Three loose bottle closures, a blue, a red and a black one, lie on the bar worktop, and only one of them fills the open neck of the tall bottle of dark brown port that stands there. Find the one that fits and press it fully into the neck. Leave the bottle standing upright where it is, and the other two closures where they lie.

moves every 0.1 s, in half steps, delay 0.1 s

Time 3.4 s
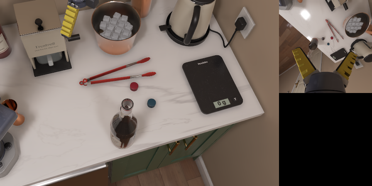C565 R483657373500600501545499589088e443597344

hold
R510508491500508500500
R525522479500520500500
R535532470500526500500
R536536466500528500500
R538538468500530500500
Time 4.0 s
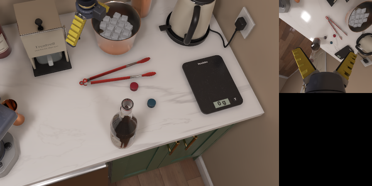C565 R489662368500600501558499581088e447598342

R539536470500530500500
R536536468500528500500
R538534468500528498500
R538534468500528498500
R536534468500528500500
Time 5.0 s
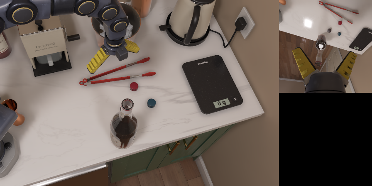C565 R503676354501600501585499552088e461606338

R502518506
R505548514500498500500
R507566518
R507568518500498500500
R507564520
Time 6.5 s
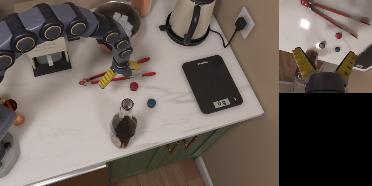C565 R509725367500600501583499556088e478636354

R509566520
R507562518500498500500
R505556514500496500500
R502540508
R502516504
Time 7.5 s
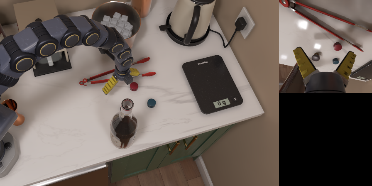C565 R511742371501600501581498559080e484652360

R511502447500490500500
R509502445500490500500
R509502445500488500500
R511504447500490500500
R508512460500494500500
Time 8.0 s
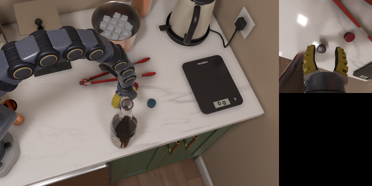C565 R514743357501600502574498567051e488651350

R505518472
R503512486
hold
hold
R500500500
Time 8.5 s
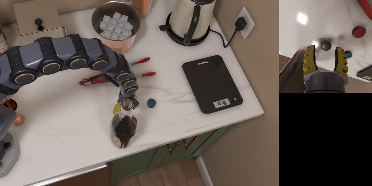C565 R515746352501600502573498568051e490653345

R500502500
R500514500
R500524502500500500494
R500524502
R500518502500500500493
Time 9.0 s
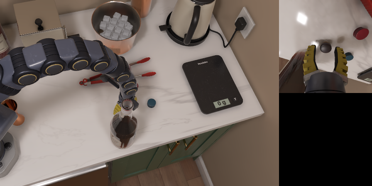C565 R515749352501600502573498568047e491656345

R500512500
R500506500
hold
R500500500500500500491
hold
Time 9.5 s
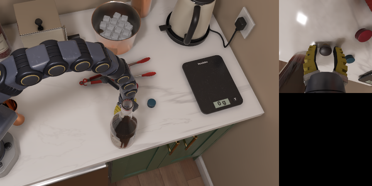C565 R515751352501600502573498568040e492658346

R500500500500500500483
hold
hold
hold
hold
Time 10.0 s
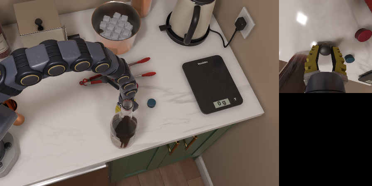C565 R515751352501600502573498568029e491658346

R500502500500500500492
hold
hold
R500490500500500500490
R500472498
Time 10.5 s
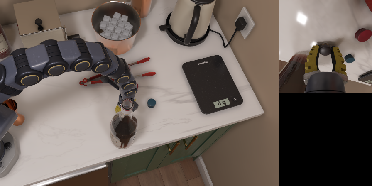C565 R515751352501600502573498568029e491658346

R500444498
R500424500
R502414500e479432485
R500416500e479436483
R500412502
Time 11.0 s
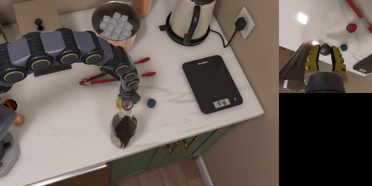C565 R515733352501600502573498568028e487645343

R498414500
R500412502
R500416502
R502414502
R500412502
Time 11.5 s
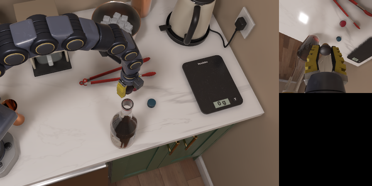C565 R515708352501600502573498568028e480627340

R500414502
R500414498
R499412490
R499412478
R496422458
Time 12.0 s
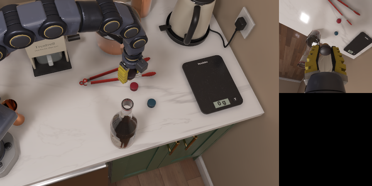C565 R515684351501600502573498568028e472614337

R495438442
R497460432
R498478426
R497492436
R497502450
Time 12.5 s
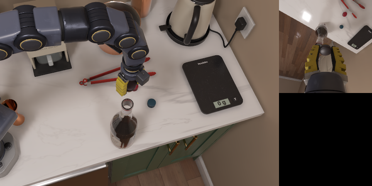C565 R514672334501600502573498568028e467605325

R498508468
R499510482
hold
hold
hold
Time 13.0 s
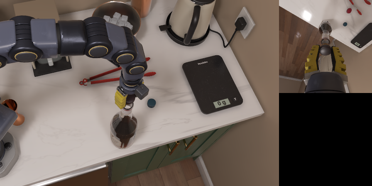C565 R513673328501600502573498568028e466605320

R498510498498500502500
R498518496
R500516498
R500510500
R500508500
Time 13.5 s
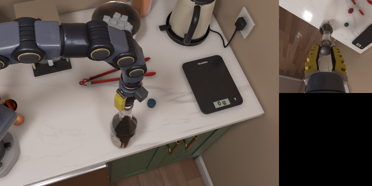C565 R513676327500600501573500568028e467606320

hold
hold
hold
R502502500
hold
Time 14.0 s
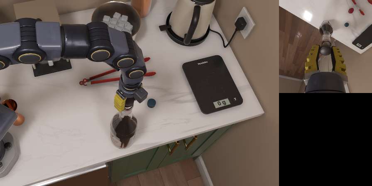C565 R513677327500600501573500568028e468607320

R502504500
R502504502
hold
R500502500
R500502500
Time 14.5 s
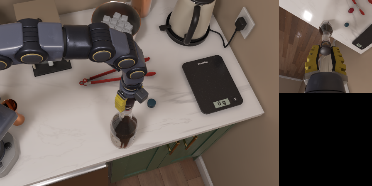C565 R514678327500600501573500568028e468607320

hold
hold
hold
R500502502
R500504502
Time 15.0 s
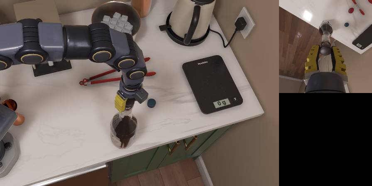C565 R514678327500600501573499568028e468607320

R500504502
R500504500
R500504500
R500504500
R498504500
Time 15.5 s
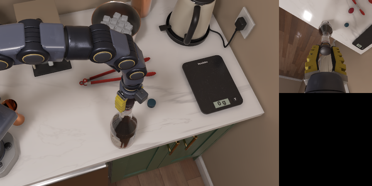C565 R514679328500600501573499568028e469608320

R498504500
R500504498
R500506498
R500506500
R500504500
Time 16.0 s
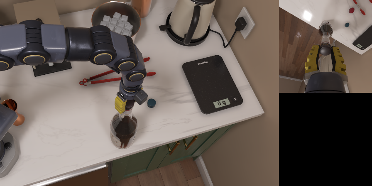C565 R514681328500600501573499568028e469608320

R500504500
R500504500
R500506500
hold
R498506500
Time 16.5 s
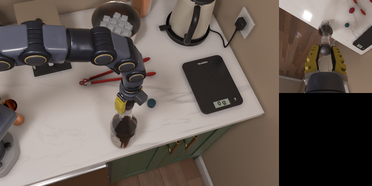C565 R514682328500600501573499568028e469609320

hold
R500500500500500500500
hold
hold
hold
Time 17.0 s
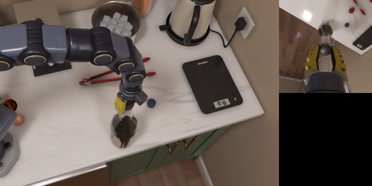C565 R514682328501600501573499568028e469609320

hold
hold
hold
hold
R498504500
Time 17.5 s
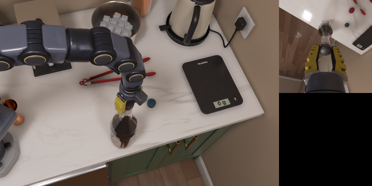C565 R514681328500600501573499568028e469609320

hold
R500506500
R500508500
hold
R500510500
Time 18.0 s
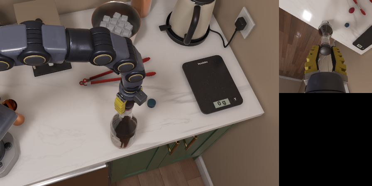C565 R514682328501600501573499568029e469609320

R500512500
hold
R500512498
hold
R498514498
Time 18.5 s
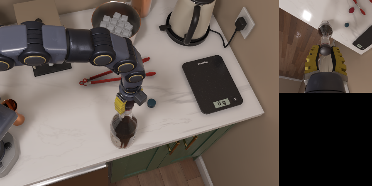C565 R514682328501600501573499568029e469609320

R498516500
R500518498
hold
hold
hold
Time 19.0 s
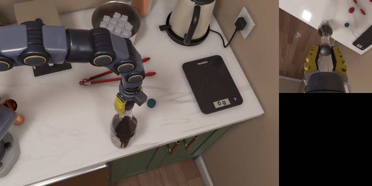C565 R514682328501600501573498568029e469609320

hold
hold
hold
R498518498
hold
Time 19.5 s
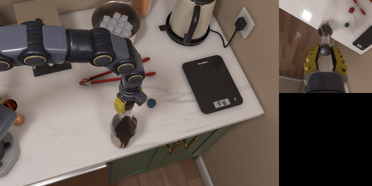C565 R514682328501600501573498568030e469609320

R498520498
R498520500
R498518500
R498514500
hold
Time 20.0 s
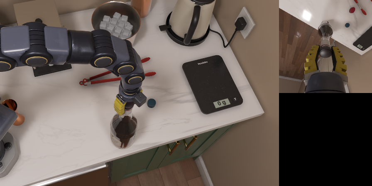C565 R514684328501600501573499568029e469610320

hold
hold
hold
hold
R498506498
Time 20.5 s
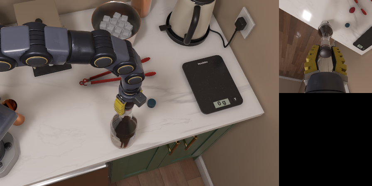C565 R513684328501600501573499568029e469610320

R498502500500500502517
hold
R500500500
hold
R502496500
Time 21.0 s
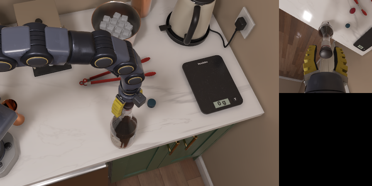C565 R513684328500600501573499568045e470610320

R502486500
R500474500
R500470500
R500470500500500500495
R500476500
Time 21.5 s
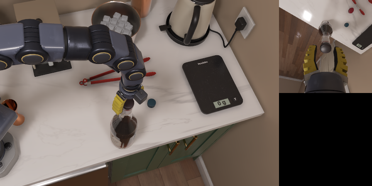C565 R513679328500600501573499568045e468608320

R500484500
R500492500
hold
R500500500500500500460
R500500500500500500460
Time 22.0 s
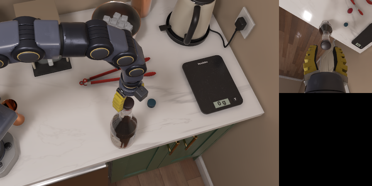C565 R513676328500600501573499568038e467606320

R500500500500500500472
hold
hold
hold
R500502500
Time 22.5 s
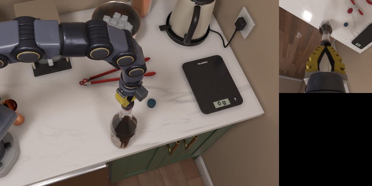C565 R513676328500600501573499568000e467606320

R500506500
R502510500
R502510500
R500508500
hold
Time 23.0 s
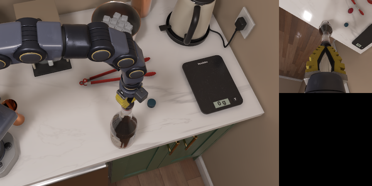C565 R513678328500600501573499568000e468607320

R500504500
hold
R500506500
R500508500
hold
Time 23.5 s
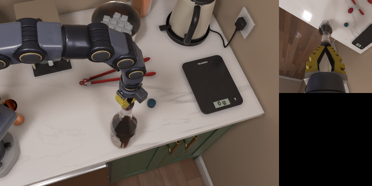C565 R513678328501600501573499568000e468607320

R500510500
R500512500
hold
R498514500
R500516500
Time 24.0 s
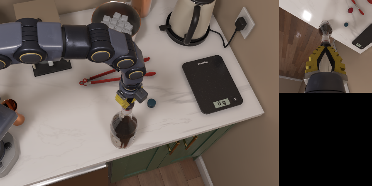C565 R513678328501600501573498568000e468607320

R500516500
R498518500
R498520500
hold
R498522500
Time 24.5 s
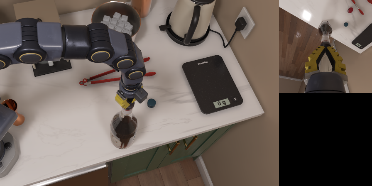C565 R514678328501600501573498568000e468607320

hold
hold
hold
hold
hold
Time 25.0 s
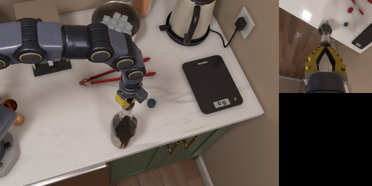C565 R514678328501600501573498568000e468607320

R498516498
R498512498
R498506500
R500500500
R500490500
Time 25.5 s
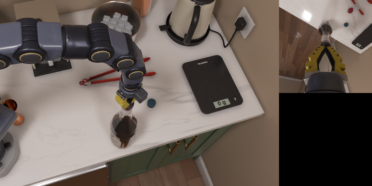C565 R513678328501600501573499568000e468607320

R498478500
R496470504
R493470510500500500540
R479478523500500500540
R466486536500500500540
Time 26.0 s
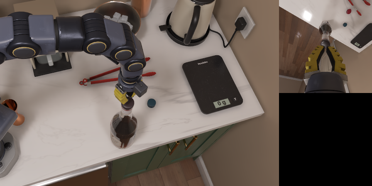C565 R512672329501600501573499568016e466605321

R453492550500500500540
R443496561500500500540
R441500561500500502526
R445500557
R458498546
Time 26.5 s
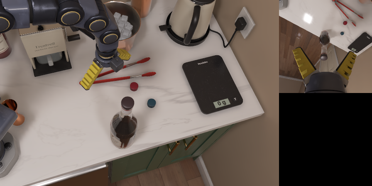C565 R498670344500600501573499568087e455601330

R473500529
R487502515
hold
hold
hold
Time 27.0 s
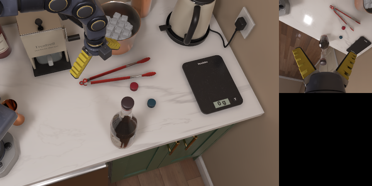C565 R493670350500600501573499568088e449600334

hold
hold
hold
hold
hold
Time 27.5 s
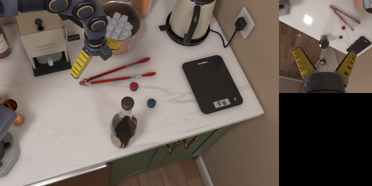C565 R493670350500600501573499568088e450600334

hold
hold
hold
hold
hold
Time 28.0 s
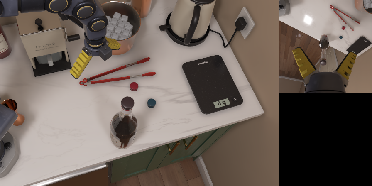C565 R493670350500600501573499568088e450600334

hold
hold
hold
hold
hold
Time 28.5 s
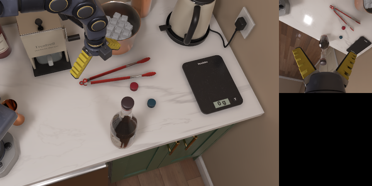C565 R493670350500600501573499568088e450600334

done
